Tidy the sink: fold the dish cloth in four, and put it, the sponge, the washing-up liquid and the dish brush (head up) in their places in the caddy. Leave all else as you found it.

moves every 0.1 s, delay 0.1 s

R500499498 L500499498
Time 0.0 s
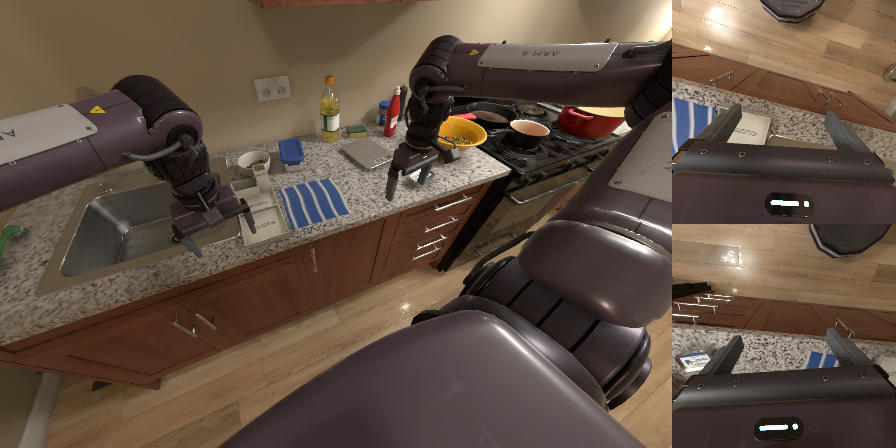C549 R547601367500600501417501445110e592518309 L437604326500600501417500445110e408526259 E466549

E509499
E532496
E565492
E598488
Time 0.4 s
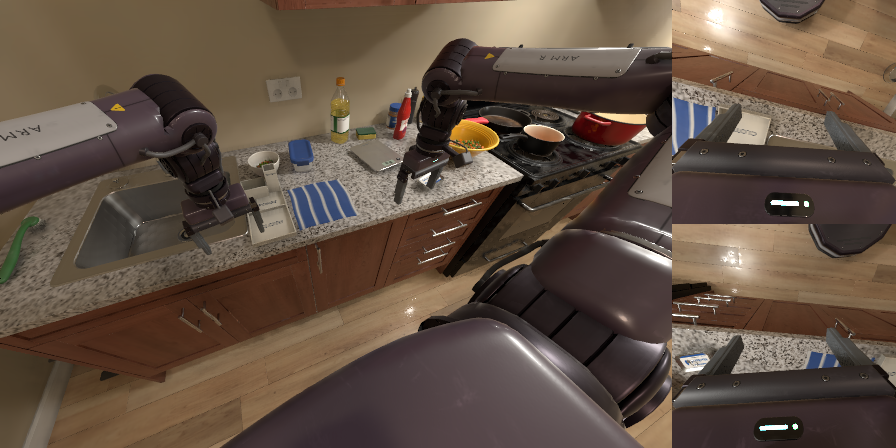C549 R557602363500600500413501451110e598519302 L444604330500600500413500451110e410526265 E470548

E623485
E635484
E633484
E617486
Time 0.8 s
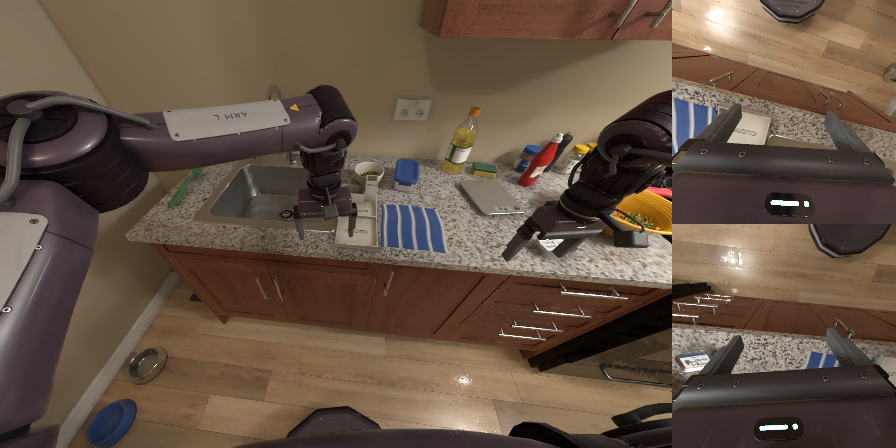C545 R615603316501600500400501501110e620520242 L502606343500600500400500501110e440528304 E500545

E587490
E551494
hold
hold
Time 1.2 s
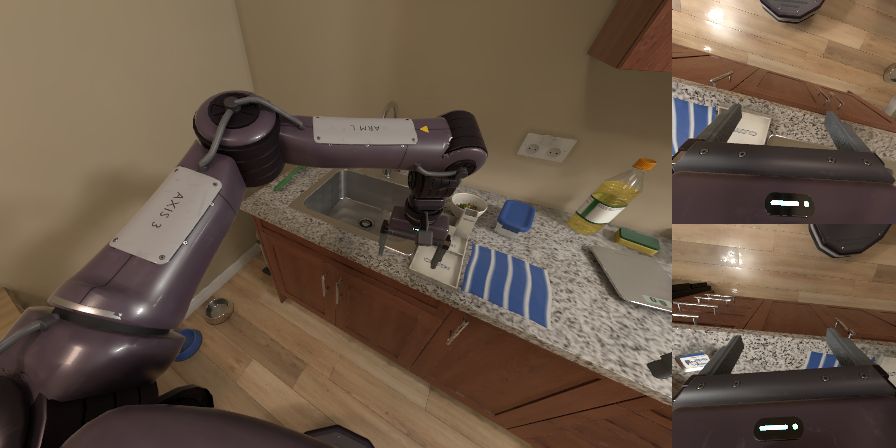C542 R639604268501600500407501537110e617521198 L542607334500600500407500536110e470529319 E521542

hold
hold
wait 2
L497500499500501500500
L496500499500503500497e500495498
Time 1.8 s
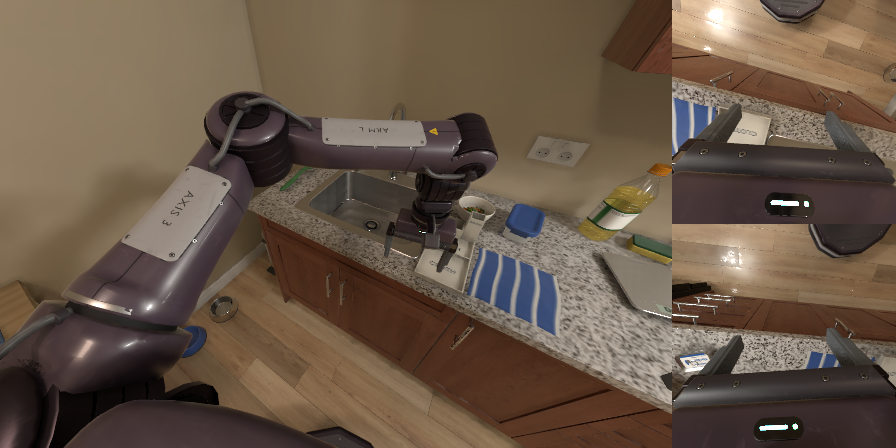C542 R639604266501600500408501538110e617521196 L544607333500600500408500538110e472529320 E522542

L494500499500506500500e498490497
L491500498500509500492e496488496
L488501497500513500500e493488496
L486501497500515499496e491487496
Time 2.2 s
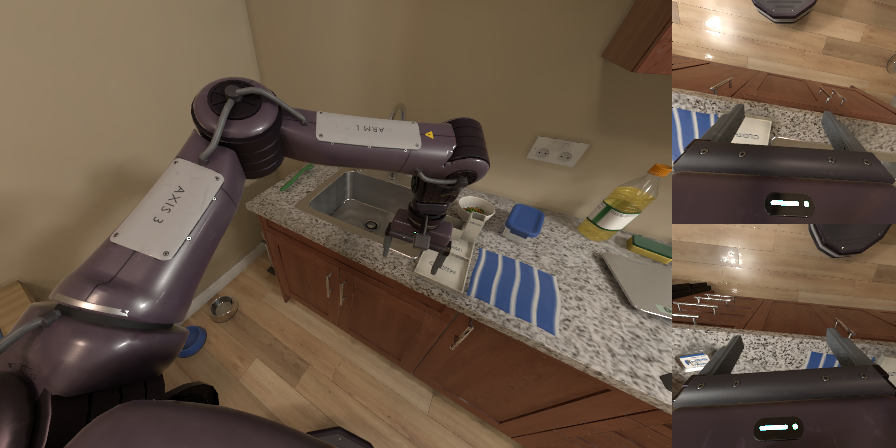C542 R639604266501600500408501538110e617521196 L541607333500600500412500548102e470525319 E522542

L487501497500516499500e492486495
L487501497500516500496e494487495
L487501497500516500500
L486502496500516500495
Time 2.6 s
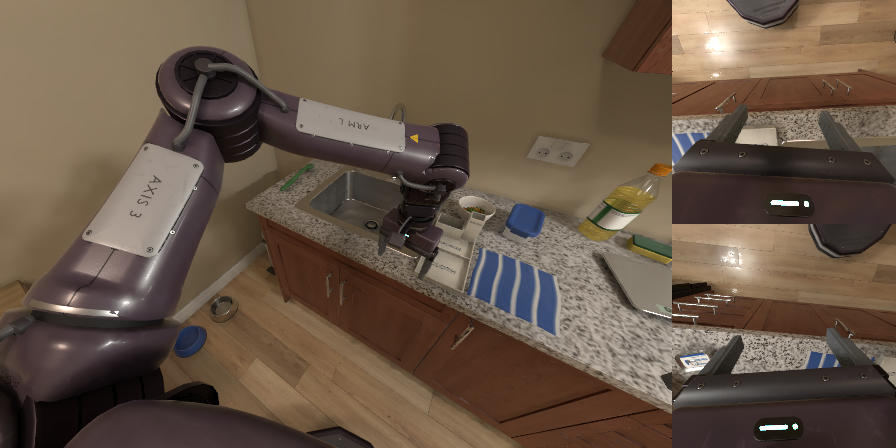C542 R639604266501600500408501538110e617521196 L536608332501600500427500568094e465519317 E522542

L486503496500516500500
L486502497500516500496e492495498
L486501498500516500500
L486501497500516500496
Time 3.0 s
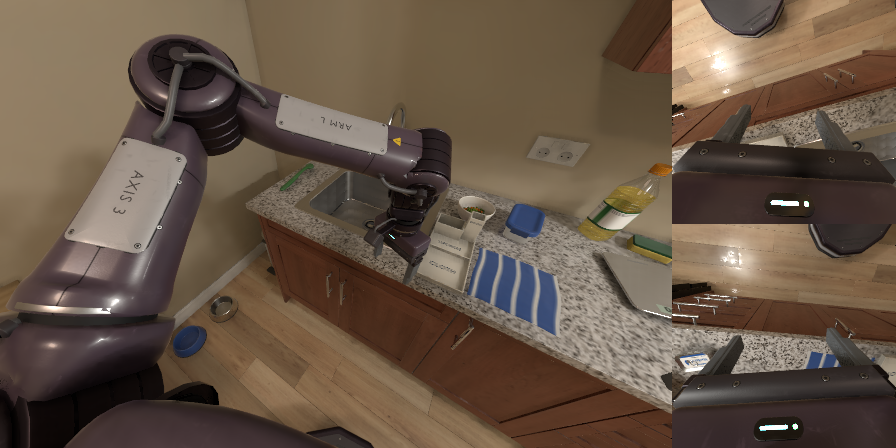C542 R639604266501600500408501538110e617521196 L531609331501600500446500584085e460516317 E522542

L486502497500516500500
L486502497500516500495
L486502497500516500500
L486501497500516500496
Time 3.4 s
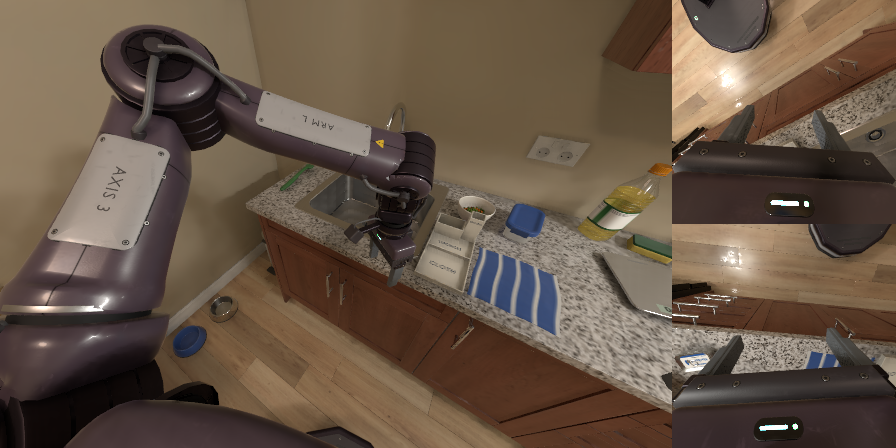C542 R639603266501600500408501538110e617521196 L525610330501600500468501595076e455515317 E522542

L487501497500516500500
L487501497500516500496e493494497
L486502496500516500500
L486501496500516500495
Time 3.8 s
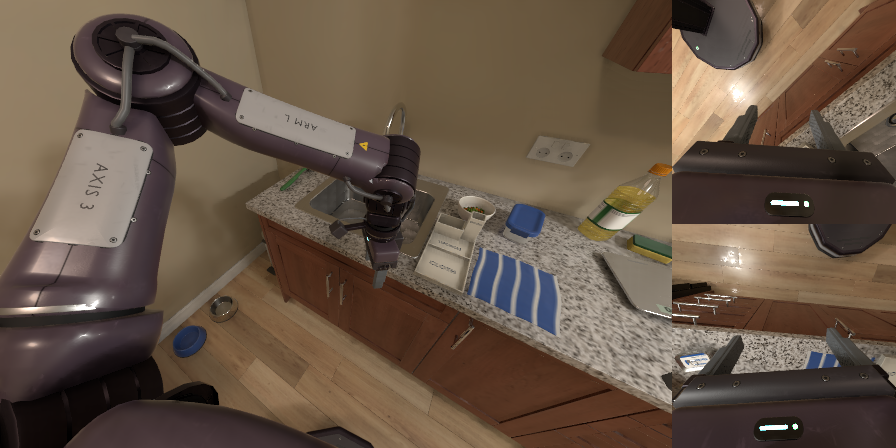C542 R639604266501600500408501538110e617521196 L520611329501600500492500600068e451513316 E522542

L486501497500516500500
L486502497500516500496
L485502497500516500500
L486501497500516500500
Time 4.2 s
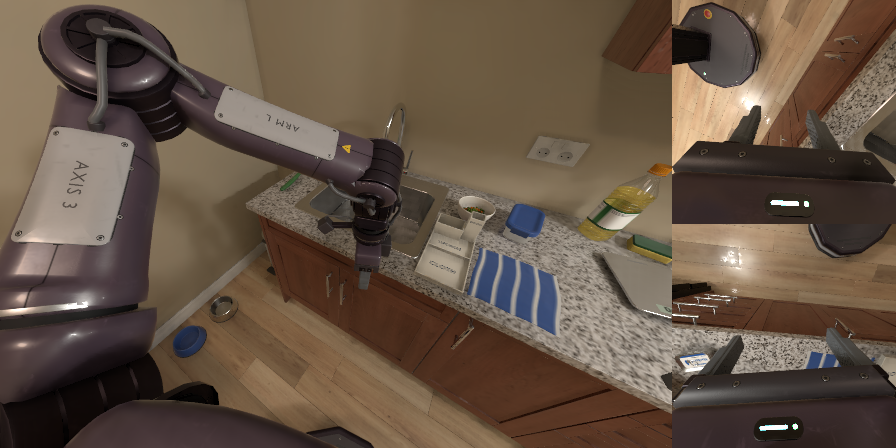C542 R639604266501600500408501538110e617521196 L515612328500600499517501599059e446512315 E522542

L488500497500513500500
L490500498500510500497e496496497
L493501498500507500500
L496500498500504499500
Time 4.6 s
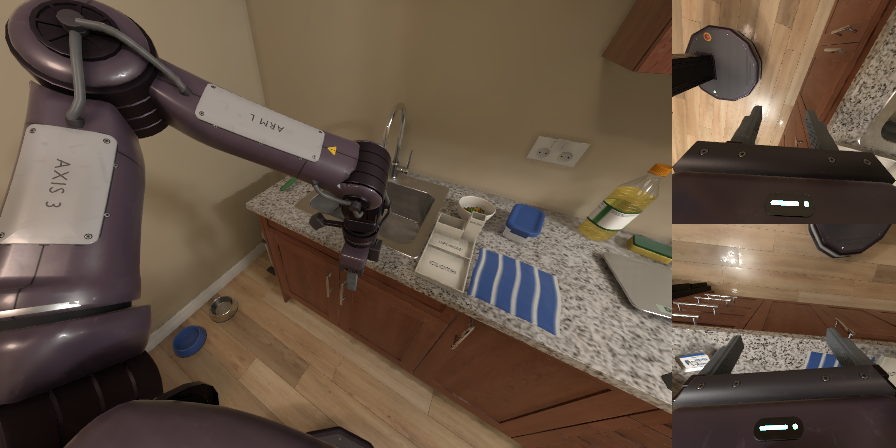C542 R640604266501600500408501538110e617521196 L510612327500600499535501594056e443510314 E522542

L497500499500502500500
hold
hold
hold
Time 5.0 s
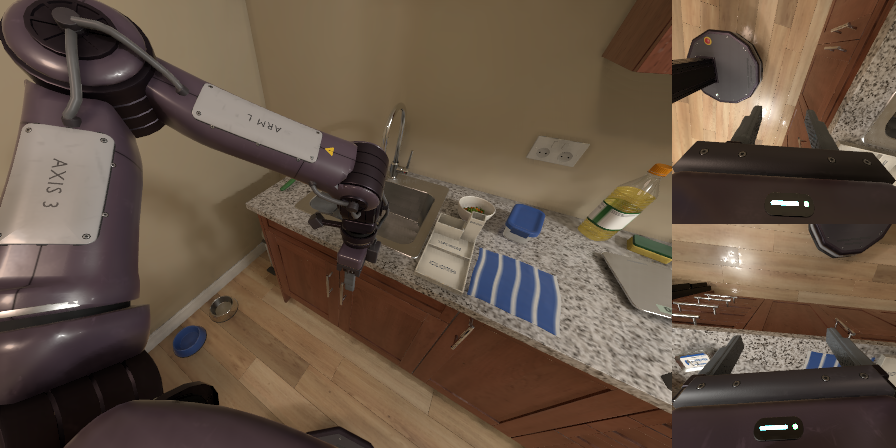C542 R640604266501600500408501538110e617521196 L510612327500600499538501593056e442510314 E522542

hold
L498499499
L497499498
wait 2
L499499500
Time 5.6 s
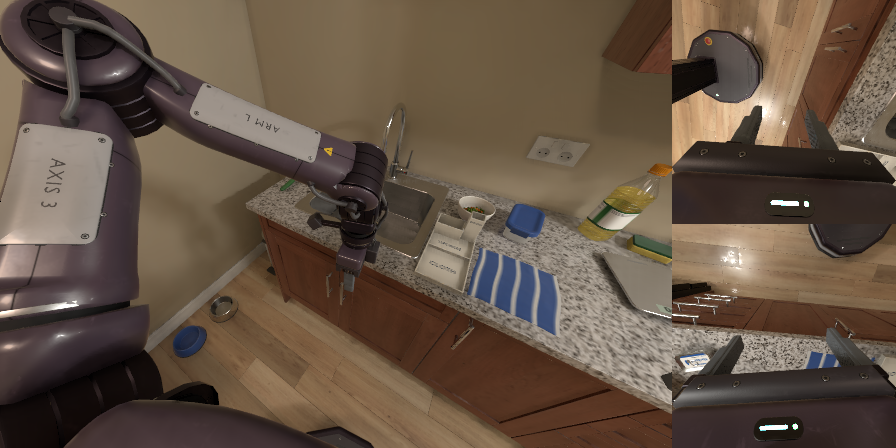C542 R640604266501600500408501538110e617521196 L509612326500600499538501593056e442510314 E522542

hold
hold
hold
R499500497501500501500
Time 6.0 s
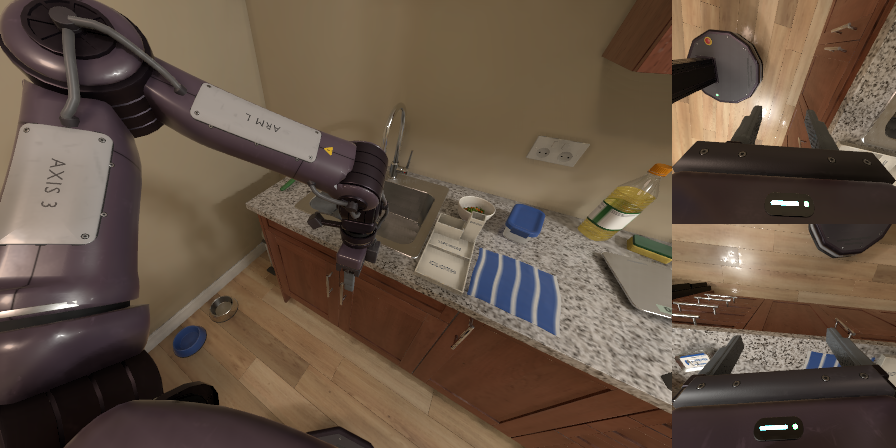C542 R640604266501600500408501538110e617521196 L510612326500600499538501593056e442510314 E522542

R499502496502501501500
R498503495502501502500
R498505494503501503500
R497506495503501504500e502508492
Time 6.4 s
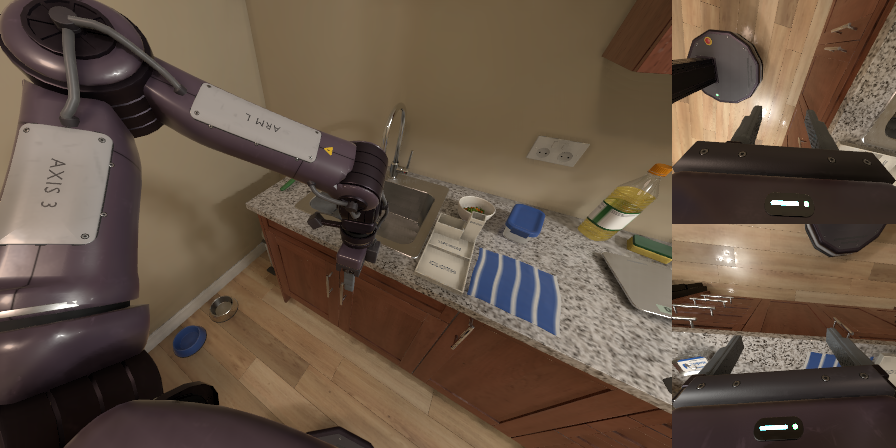C542 R640605264498600502408497539110e617523193 L510612326500600499538501593056e442510314 E522542

R496508495504501504500
R494509496504501505500
R491511498505500506500
R489513500506499506500
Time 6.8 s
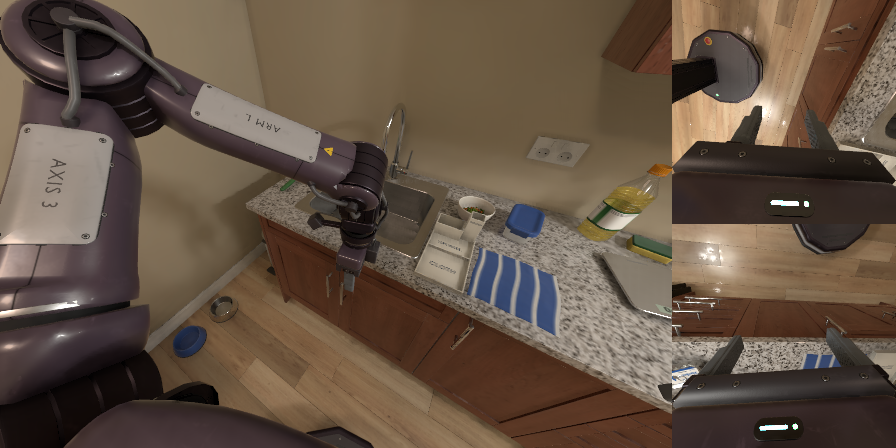C542 R638609263491599509409488540110e619529188 L510612327500600499538501593056e442510314 E522542

R486514503506499507500
R482515506506498508500e504522495
R478515510507496508500e505527497
R473515514508494508500e505531500
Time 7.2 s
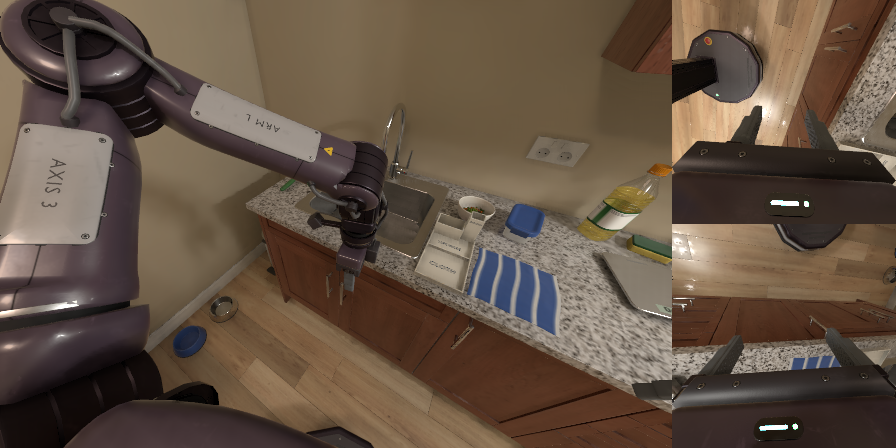C542 R632616266479596518410474536110e620538185 L509612327500600499538501593056e442510314 E522542

R469514519508493508500
R465513523508492509500
R461510526508490509500e507536513
R457507530509488508500e507536518
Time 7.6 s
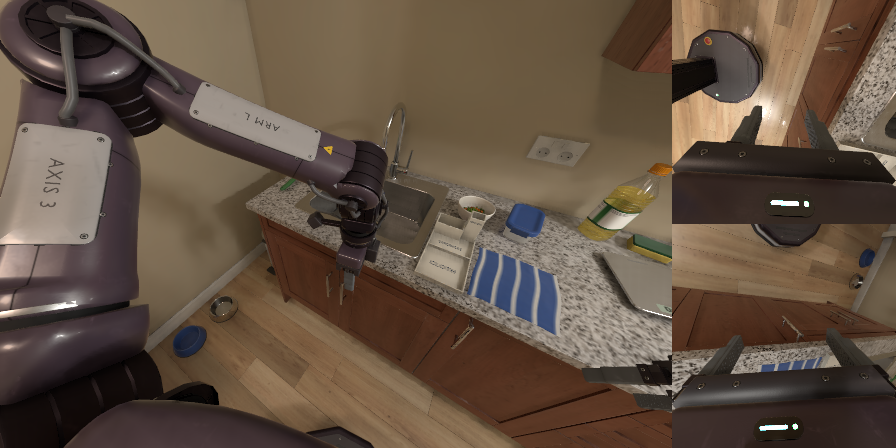C542 R618622275464590526411459521110e622550186 L510612327500600499538501593056e442510314 E522542

R454503532509486506500e506530524
R450500534509484505500e505527530
R448496532508483504500e504521534
R447494529508482503500e503515536
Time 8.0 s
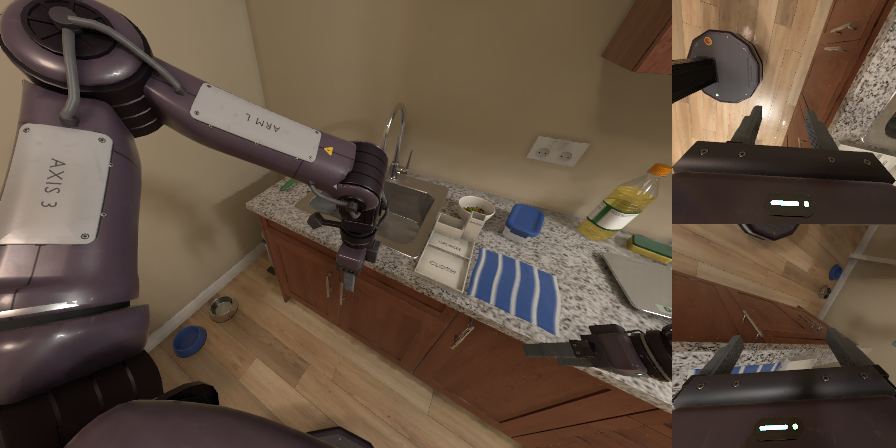C542 R598624290450582527414449496110e624563195 L509612327500600499538501593056e442510314 E522542

R448492527508481501500e502510539
R449490523507481499500e501504542
R451489519507480498500e500498543
R453489515506480496500e498493543
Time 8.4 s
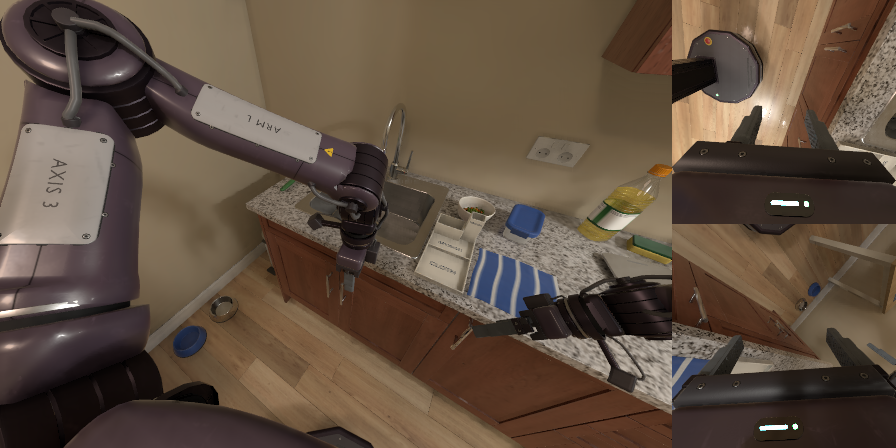C542 R576621301443579520420451466110e626567211 L510613326500600499538501593056e442510313 E522542

R457489512506480494500e496488543
R462490509506481492500e494483541
R467492506505481491500e491479538
R473494503504482490500e490474536
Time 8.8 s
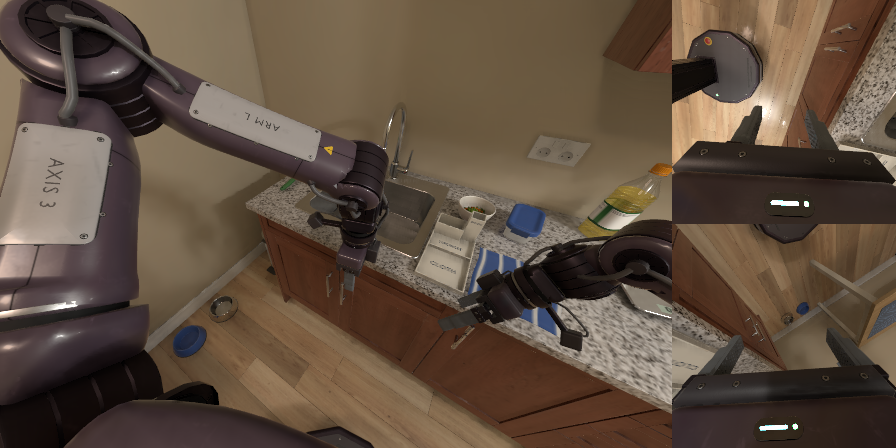C542 R559616306446584510430463439110e624562229 L510612326500600499538501593056e442510313 E522542

R479495501504484489500e489473531
R484496500504485488500e487472528
R489497499503486487500e486470525
R495498499503487487500e485471522
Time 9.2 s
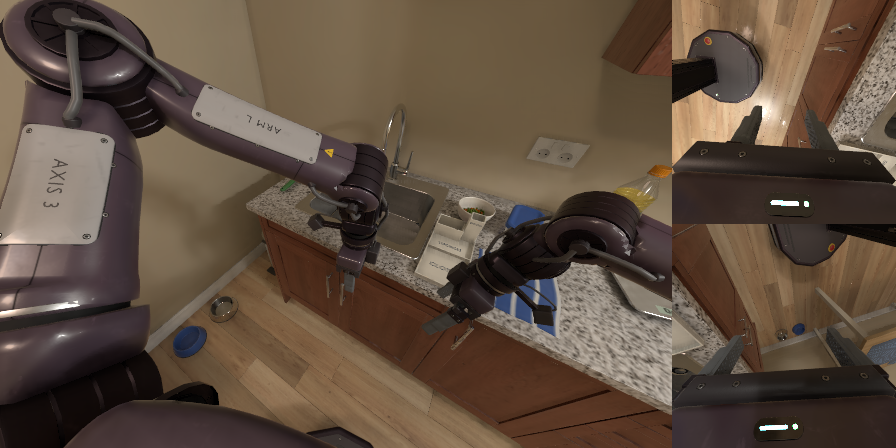C542 R550615307460592503443478421110e620550242 L510613326500600499538501593056e442509313 E522542

R500497499502489487500e485471518
R504498498502491487500e485472515
R508499498501492487500e485475511
R511497498501493488500e486477509
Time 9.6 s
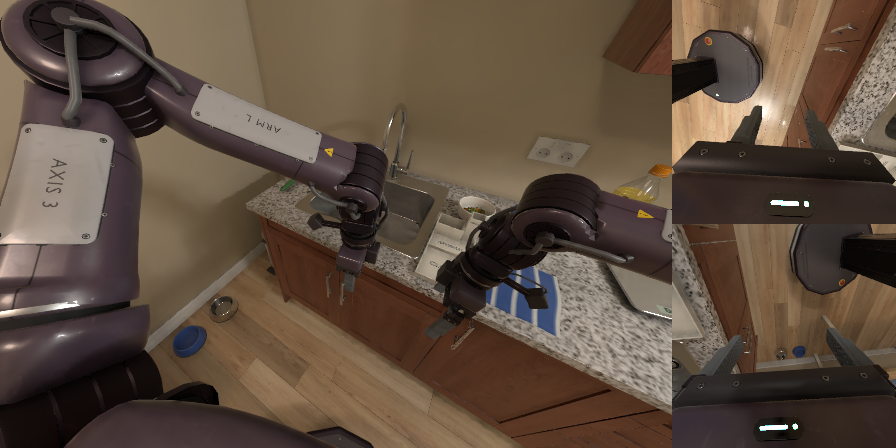C542 R551615307479598501453491412110e614538249 L510613326500600499538501593056e442510313 E522542

R511497498501494489500e487480507
R510497499501496491500
R510497499500497492500e490486505
R509497499500497494500
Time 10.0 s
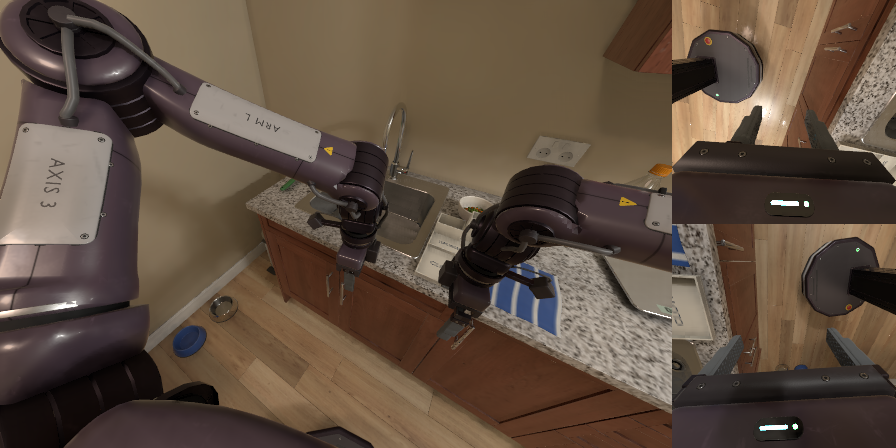C542 R556613307494600501459498409110e609529252 L510612326500600499538501593056e442510313 E522542

R506498499500498495500e493490503
R503499499
R501498499
R500499499500500499500
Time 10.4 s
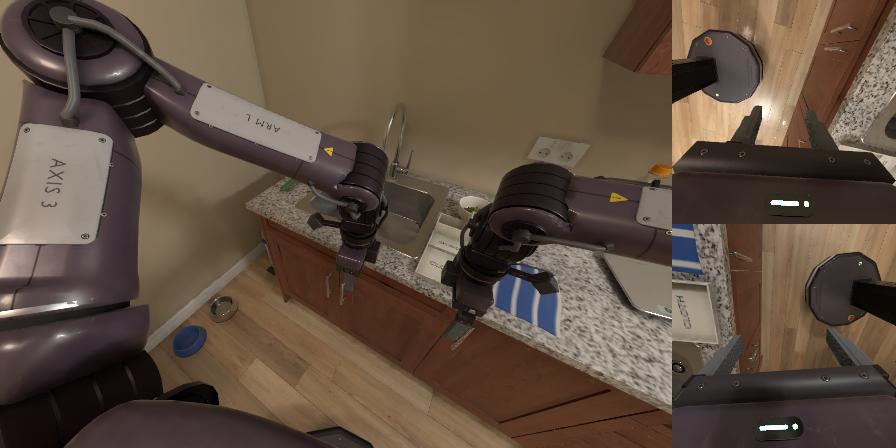C542 R559613307499600501461500408110e606524253 L510612326500600499538501593056e442510313 E522542

hold
hold
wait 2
R500499498
R499499497
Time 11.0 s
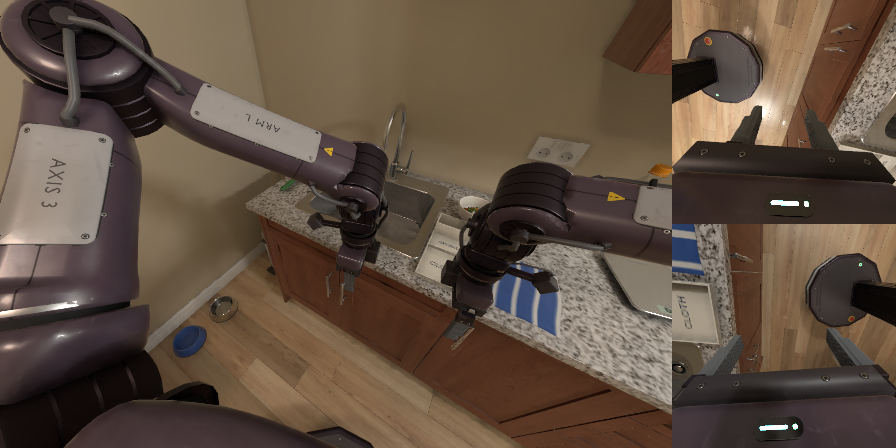C542 R559613307500600501462501408110e606524253 L510612326500600499538501593056e442510313 E522542

hold
hold
hold
B502498499
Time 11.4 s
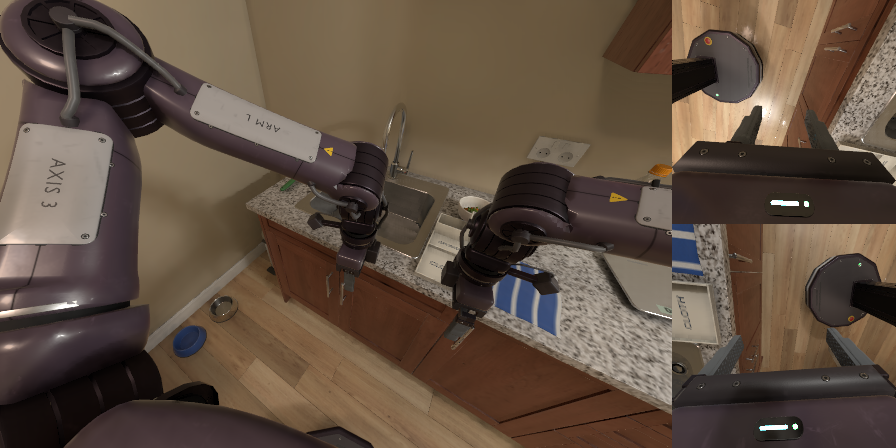C542 R559613307500600501461501408110e606524253 L510612326500600499538501593056e442510313 E522542

B507494497
B515488494
B522481491
B529475488
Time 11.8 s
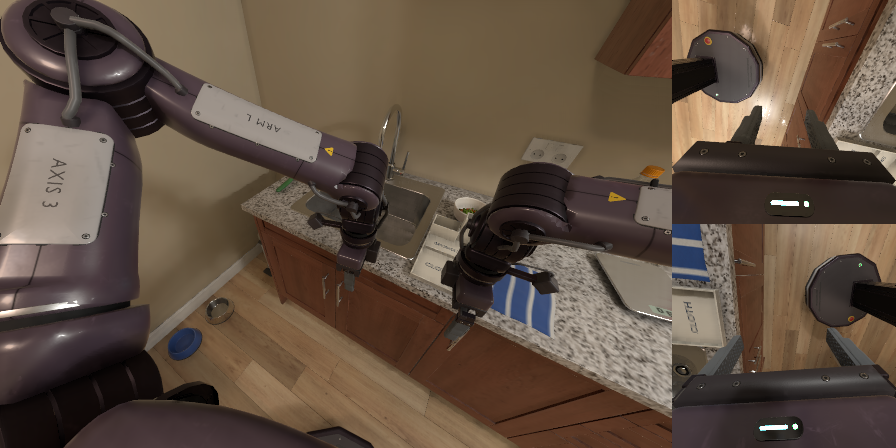C542 R559612307501600501462501408110e606524254 L511612327501600499538500593056e442510313 E522542

B534470486
B539466484
B542463483
B545461482
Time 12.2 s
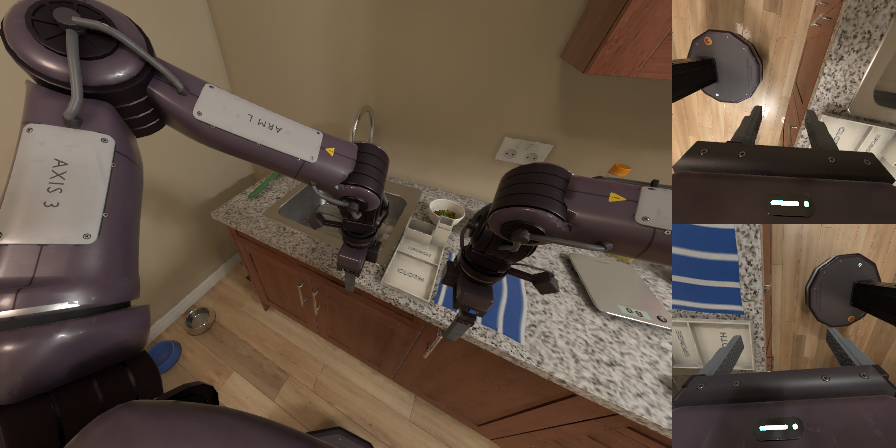C542 R559613307500600500461500408110e603524252 L510613326500600499538501593056e439510311 E522542

B546460481
B546460481
B545460481
B543462482
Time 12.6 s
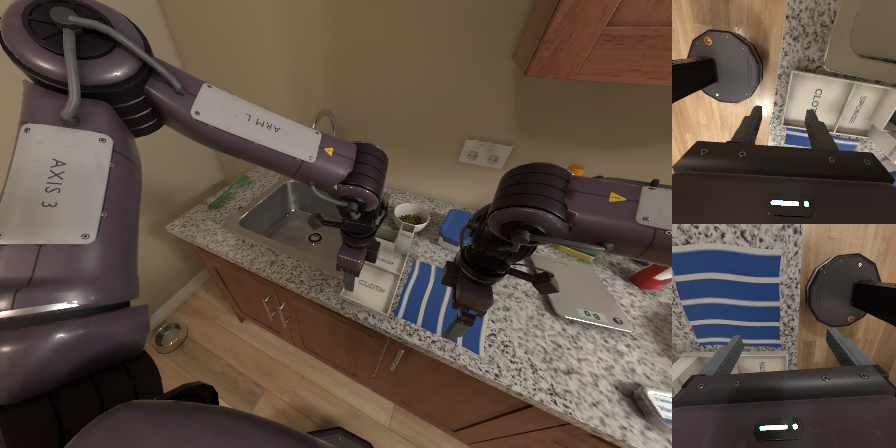C542 R559613306500600500461500408110e603524252 L510613326500600499538501593056e438510311 E522542

B539465484
B535469486
B530474488
B525479490
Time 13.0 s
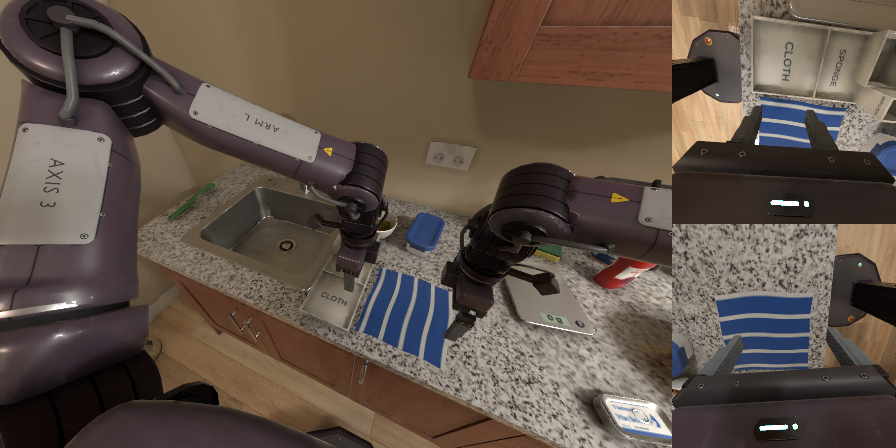C542 R558613306500600501461500408110e603524252 L509612326500600499538501593056e438510311 E522542

B518485492
B510491496
hold
hold
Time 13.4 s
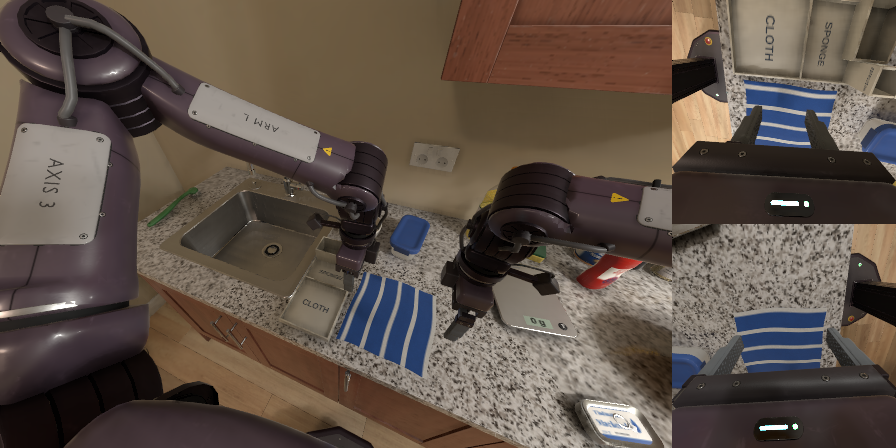C542 R558613306500600500461500408110e604524252 L509612326500600499538501593056e440509312 E522542

hold
hold
hold
hold
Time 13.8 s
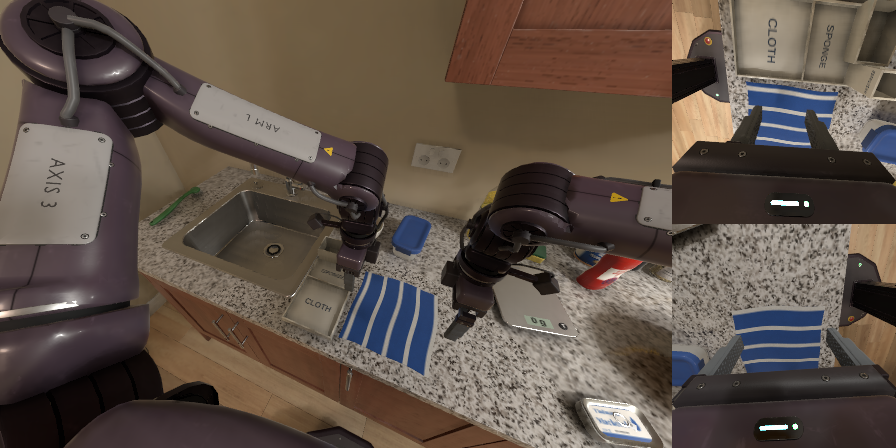C542 R559612307500600501462501408110e607524253 L510612326500600499538501593056e443510313 E522542

hold
hold
hold
hold
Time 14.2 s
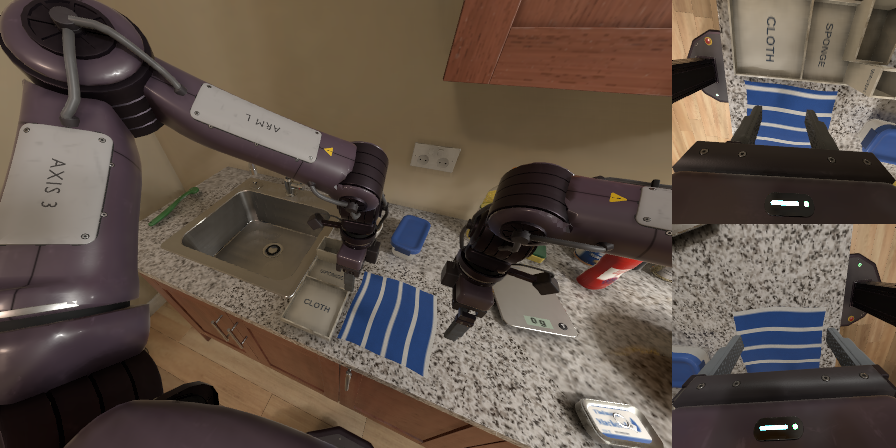C542 R559613306500600500462500408110e606524253 L510612326500600499538501593056e442510313 E522542

E496502
E477509
E449519
E426527
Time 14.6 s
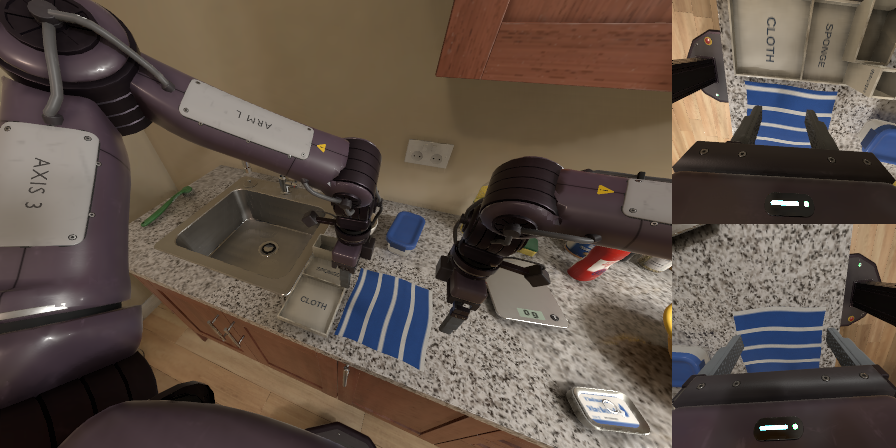C543 R555612310500600501466501406110e605524258 L505612327500600499533501594056e438509310 E519543

E421528
E439522
hold
hold
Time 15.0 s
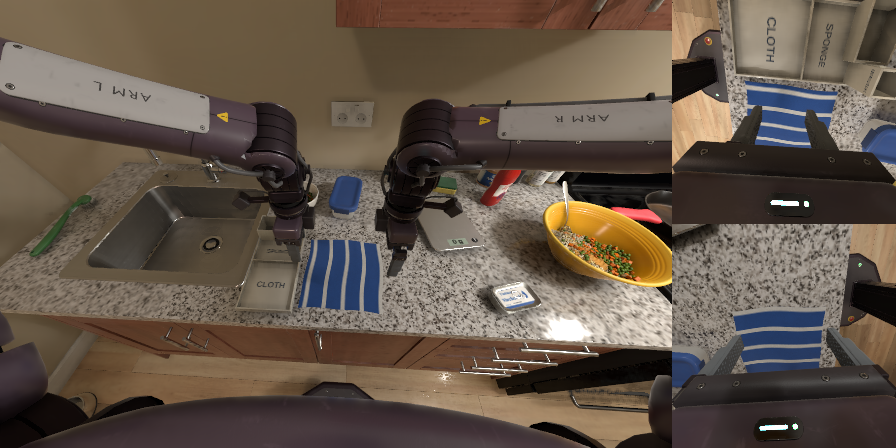C550 R528610324500600501496501400110e591522290 L475610325500600499503501600056e416507290 E502549

hold
hold
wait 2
R500500499500500500493 L500500499
R499505500 L501505500
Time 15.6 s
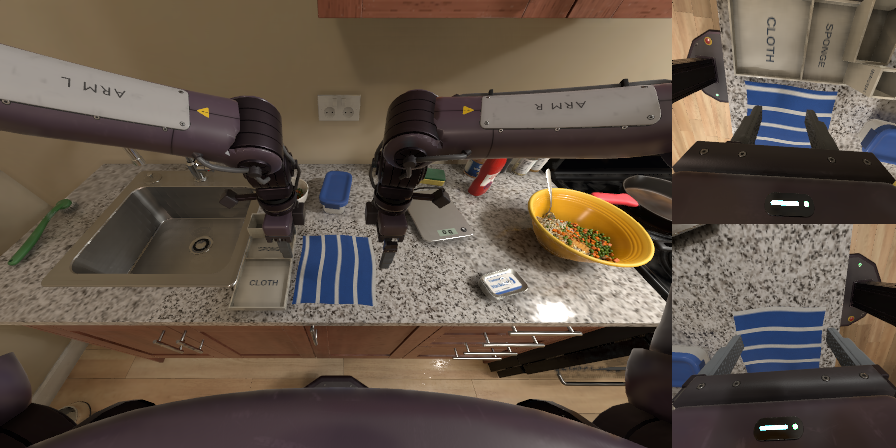C550 R525610325500600501499501400110e589521293 L472610325500600499500501600056e415507287 E500550

R498512501500500500472e494501504 L502513502500500500503
R497525503 L505525505
R495535505501500500460 L507535508e508528523
R494539506501500500463 L508541509
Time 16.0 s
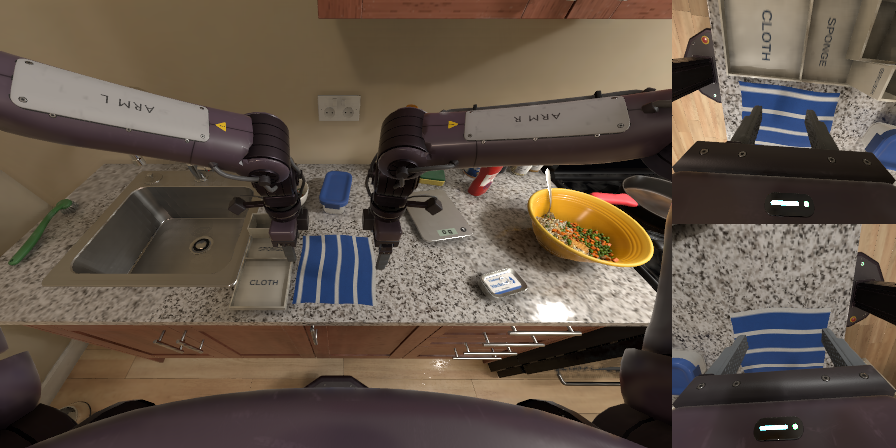C550 R524618327500600500499500400091e587523295 L474618327500600499500501600056e417510291 E500550

R494537506500500500471 L507540508501500500495
R496527502 L506528505501500500500
R497516500501500501500 L504515501e504515509
L502506499501500500505
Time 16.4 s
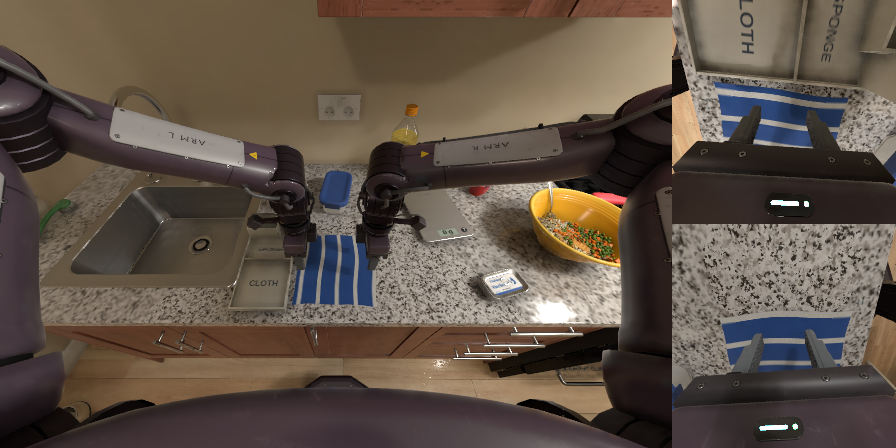C551 R522632328500600500499500400054e583531299 L477633330500600499500501600058e421521299 E500550

R499501498
L499500499500500500500
hold
hold
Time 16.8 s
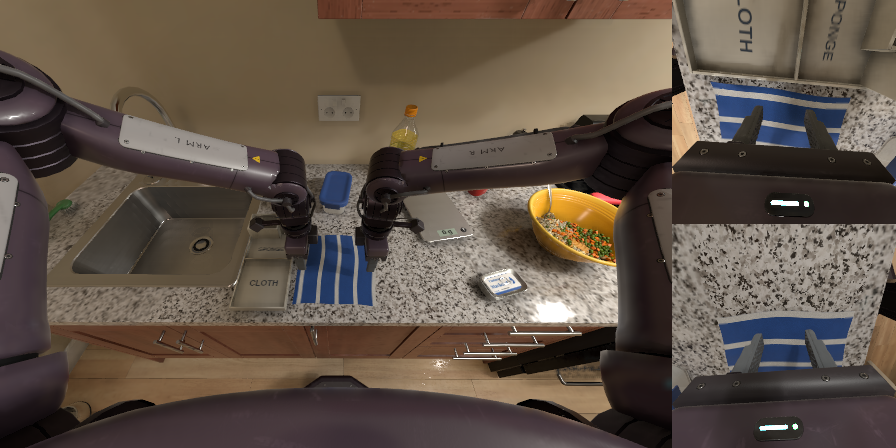C550 R522633329499600501499501400054e583532300 L477634330500600500500500600054e421524300 E500550

hold
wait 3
L500499499
L501499499
hold
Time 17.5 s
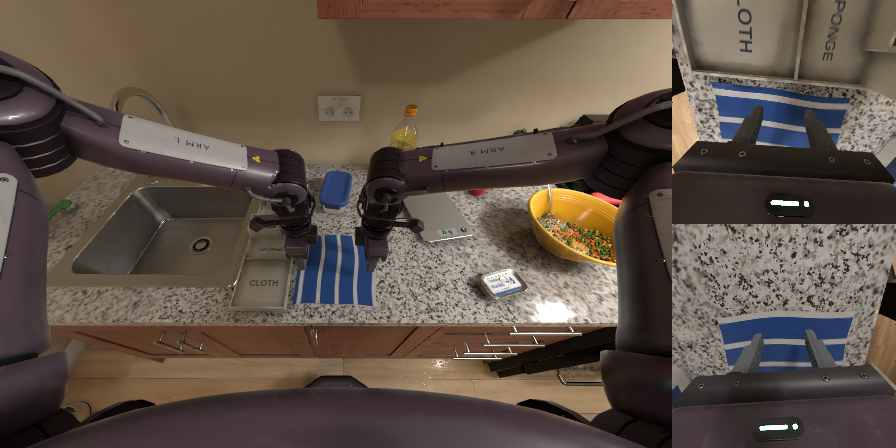C550 R522633329499600501499501400054e583532300 L477634330500600500500500600054e421524300 E500550

hold
L500499499
hold
R500500499
R500501499 L500501498
R500503498 L500503497
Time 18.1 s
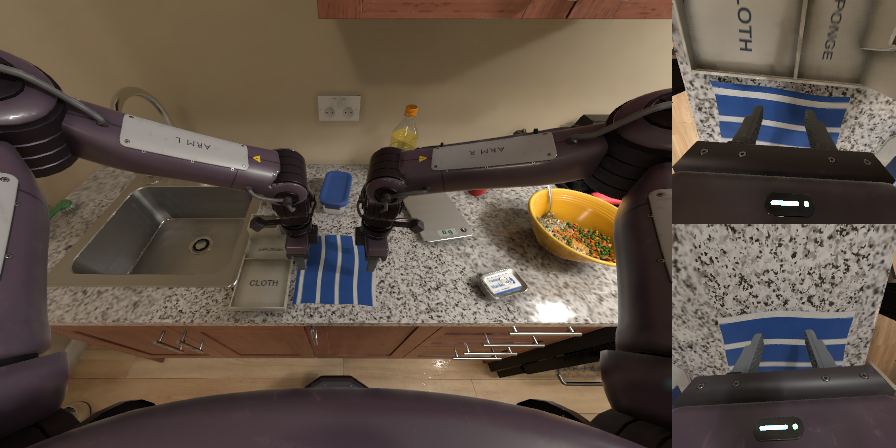C550 R522634329499600501499501400054e583532300 L477634330500600500500500600054e421524300 E500550

R500505498 L500505497
R499508498 L500507498
R499511498 L500510498
R500512498e495505503 L500511497
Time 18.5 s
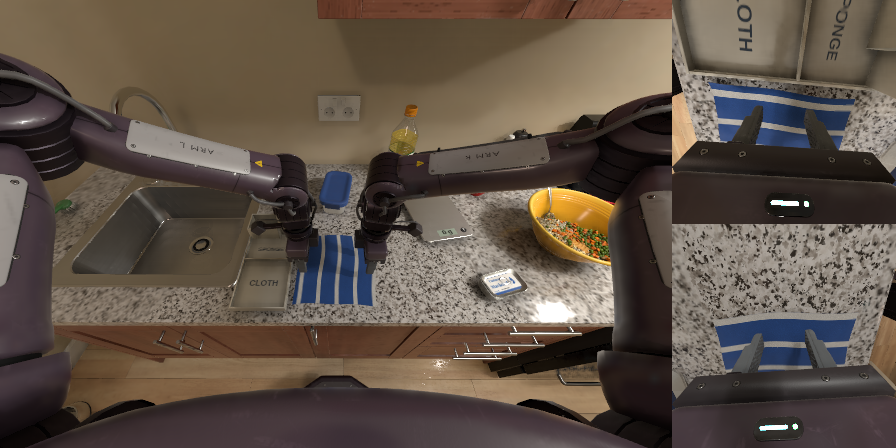C550 R521637328499600501499501400054e583534301 L477637330500600500500500600054e421525301 E500550

R500513498 L501512497
R500511499 L501510498e499514504
R500509499 L500508498
R500506499 L499505498e498510503
